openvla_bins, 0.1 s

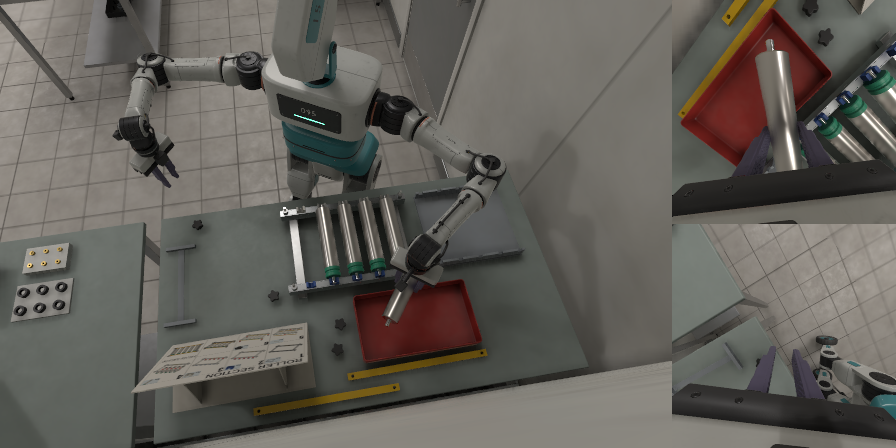R -543 -147 1307, 1 43 90, 48 -80 37, 30. L 210 173 1169, 1 43 90, -88 -43 21, 49. Base. Camera 2127, -1 -43 -90

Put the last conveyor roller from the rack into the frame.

128 128 128 128 128 128 60 128 128 128 128 128 128 79 128 128 116
